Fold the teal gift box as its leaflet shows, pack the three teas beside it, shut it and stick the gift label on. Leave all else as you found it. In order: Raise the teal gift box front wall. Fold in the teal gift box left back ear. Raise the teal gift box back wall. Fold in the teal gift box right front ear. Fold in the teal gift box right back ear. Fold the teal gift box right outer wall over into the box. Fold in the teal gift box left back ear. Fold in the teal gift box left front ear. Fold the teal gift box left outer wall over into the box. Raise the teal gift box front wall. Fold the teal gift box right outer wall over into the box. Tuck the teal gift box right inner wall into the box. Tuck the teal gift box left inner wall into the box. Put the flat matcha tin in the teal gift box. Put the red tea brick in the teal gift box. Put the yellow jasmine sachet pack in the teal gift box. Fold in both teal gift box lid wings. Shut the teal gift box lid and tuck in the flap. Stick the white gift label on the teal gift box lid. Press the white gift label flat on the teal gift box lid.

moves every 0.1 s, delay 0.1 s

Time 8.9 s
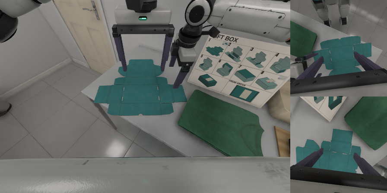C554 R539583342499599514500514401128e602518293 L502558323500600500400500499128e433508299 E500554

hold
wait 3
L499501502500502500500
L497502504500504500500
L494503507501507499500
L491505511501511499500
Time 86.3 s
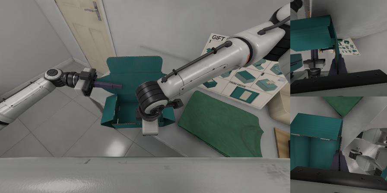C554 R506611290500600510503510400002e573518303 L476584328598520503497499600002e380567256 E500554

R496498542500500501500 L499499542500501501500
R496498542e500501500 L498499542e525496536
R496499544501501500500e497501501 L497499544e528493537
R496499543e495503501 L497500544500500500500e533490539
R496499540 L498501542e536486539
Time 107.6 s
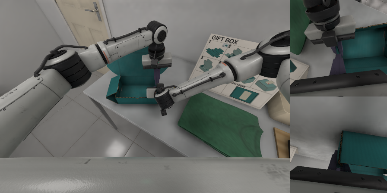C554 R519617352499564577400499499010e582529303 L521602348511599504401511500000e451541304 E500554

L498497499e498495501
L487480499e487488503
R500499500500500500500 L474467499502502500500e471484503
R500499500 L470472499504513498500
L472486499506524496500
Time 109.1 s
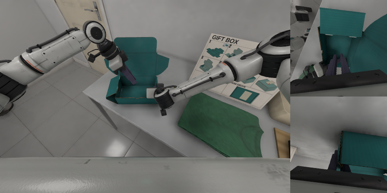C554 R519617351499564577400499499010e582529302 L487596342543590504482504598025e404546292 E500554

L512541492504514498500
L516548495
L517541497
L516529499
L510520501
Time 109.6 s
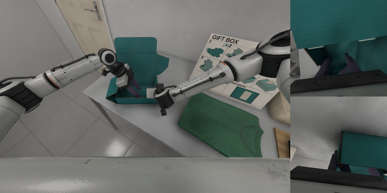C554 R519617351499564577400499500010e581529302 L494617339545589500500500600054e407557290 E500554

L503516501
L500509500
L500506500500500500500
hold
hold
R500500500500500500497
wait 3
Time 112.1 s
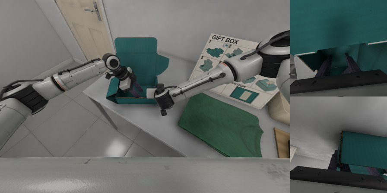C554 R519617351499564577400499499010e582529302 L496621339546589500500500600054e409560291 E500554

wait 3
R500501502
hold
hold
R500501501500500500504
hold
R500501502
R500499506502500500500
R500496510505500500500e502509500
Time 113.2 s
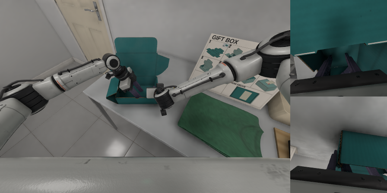C554 R519617352499564577400499499014e582529302 L496621339546589500500500600054e409560291 E500554

R500496512507500500500e501512500
R501498511507500500500e501512500 Le499500500
R501500507e499508500
Re499503500
hold
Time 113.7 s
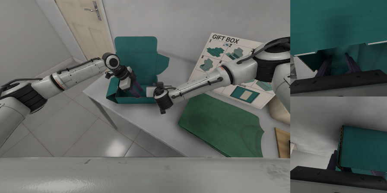C554 R519614356499556583400499499014e582532302 L496620340546589501500499600054e409559291 E500554

hold
R500501501501500500493
hold
hold
R500501501500500500500
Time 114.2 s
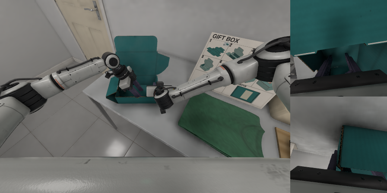C554 R519614357499556583400499499009e582533302 L496620340546589501500499600054e409559291 E500554

hold
hold
hold
hold
R498501500500500500504
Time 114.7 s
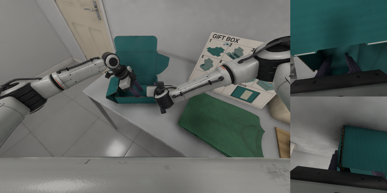C554 R519614357499556583400499499009e582532302 L496620340546589501500499600054e409559291 E500554

hold
hold
hold
R500501501500501500497
R500501501
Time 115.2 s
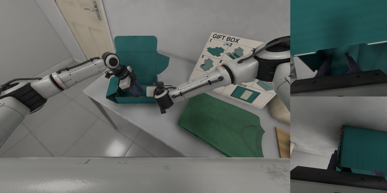C554 R519614356499556583400499499013e582532302 L496620339546589501500499600054e409559291 E500554

R500501501500500500497
R500501501500500500506
hold
R499501501500500500514
hold
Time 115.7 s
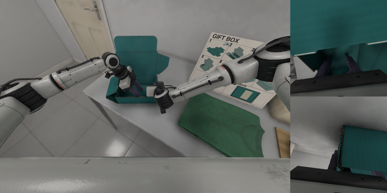C554 R519614357499556583400499499011e582532302 L496620339546589501500499600054e409559291 E500554

hold
hold
hold
R500503501500501500488
R501505501
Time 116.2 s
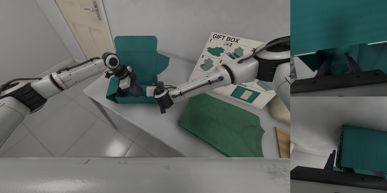C554 R519614357498556583400499499024e582532302 L496620339546589501500499600054e409559291 E500554

R501506500
R501506500
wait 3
R501505501
R502505501
R503505501
hold
R504504501
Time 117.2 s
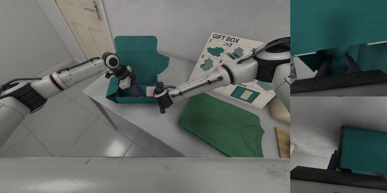C554 R519615357499558582400499500013e583533302 L496620340546589501500499600054e409559291 E500554

R504504502
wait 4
R504504502
R505504502
hold
R505504502
R505504502
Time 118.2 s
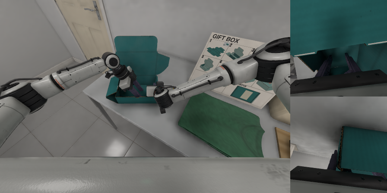C554 R519615356500558582400499500012e583533302 L496620340546589501500499600054e409559291 E500554

hold
hold
hold
R505504502
R506504502
hold
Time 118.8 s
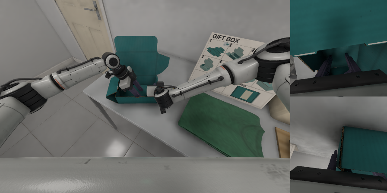C554 R520615356500558582400499500013e583533302 L496620340546589501500499600054e409559291 E500554

R506503501 L499506499
hold
R505503502503499500500
hold
hold
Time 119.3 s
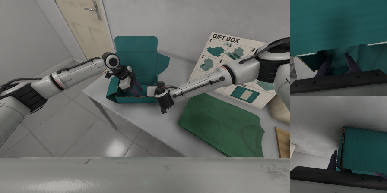C554 R520615356499558582400499500013e584533302 L497620340546589501500499600054e409559291 E500554

R504507502
R502509503
R502511503
R502512504
hold
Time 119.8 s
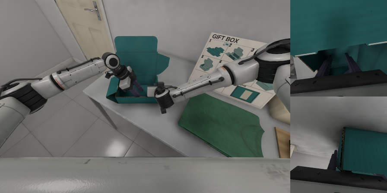C554 R520615357498558581400498499012e584534302 L496620340546589501500499600054e409559291 E500554

hold
hold
hold
hold
hold
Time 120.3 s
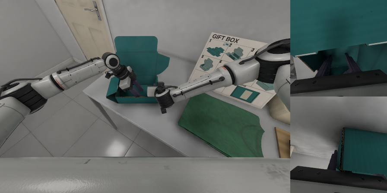C554 R520616357498559581400498499012e584533302 L496620340546589501500499600054e409559292 E500554

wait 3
R504509505
hold
R503511506
R503513507
R503514507
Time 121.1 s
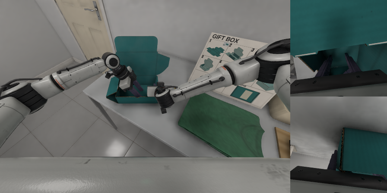C554 R519616357498559581400498499012e584534302 L496620340546589501499499600054e409559292 E500554

R503515508
hold
R504514508
hold
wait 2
R502507506
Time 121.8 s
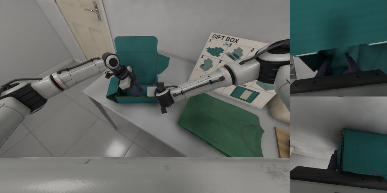C554 R519617357497560580400498498012e584534302 L496620340546589501499499600054e409559292 E500554

R501500504
R499495503
R498492502506501499510
R498494502504501499500
hold
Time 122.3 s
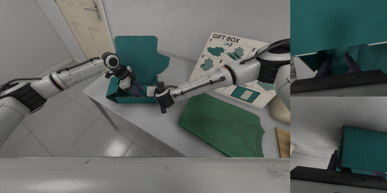C554 R519614356498558581400499499013e584533301 L496619339546589501499500600054e409559291 E500554

hold
hold
hold
hold
hold
hold
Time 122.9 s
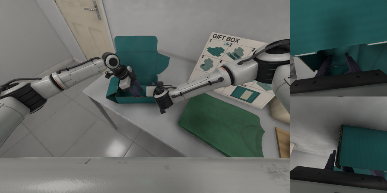C554 R519613356499556583400499499022e583534302 L496620339546589501499499600054e409559291 E500554

hold
hold
hold
R501501500500500500490
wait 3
R499500500500500500497
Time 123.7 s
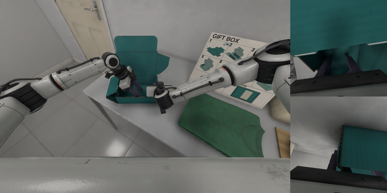C554 R519614356499556583400499499013e583534302 L496620339546589501499499600054e409559291 E500554

hold
R499501501
R501502501
R503503501
R504504501
R504504501500501500505
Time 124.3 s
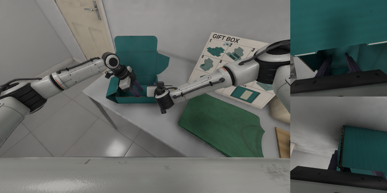C554 R519614356498556583400499499010e584534302 L496620340546589501499499600054e409559291 E500554

R504504501
R504506502
R503509502500500499500
R503512503500500499505
R503513504500500499497
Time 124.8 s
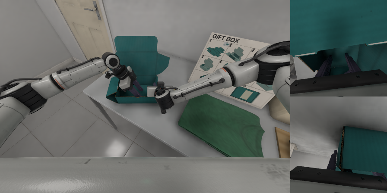C554 R520614357498556583400499499015e584535302 L496620340546589501499499600054e409559291 E500554

R503513504
hold
hold
hold
hold
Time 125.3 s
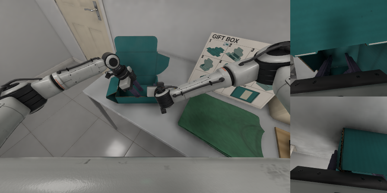C554 R519616356498559581400499499012e584535302 L496620340546589501499499600054e409559292 E500554

hold
hold
hold
hold
hold
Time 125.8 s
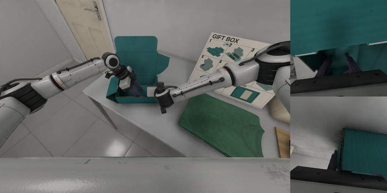C554 R519616356498559580400499499012e585535302 L496620340546589501499499600054e409559292 E500554

hold
hold
L494483499499500501494
L488462500499499501468
L486455502498493501500
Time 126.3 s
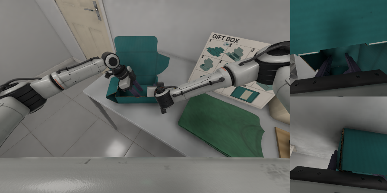C554 R519616356498559580400499499012e584535302 L495617339546589500499500600054e408558291 E500554

L485464502494485502460
L488472503491475503469
L491478503489469503482
L494481505488467503500e500484504
L497482507488466504500
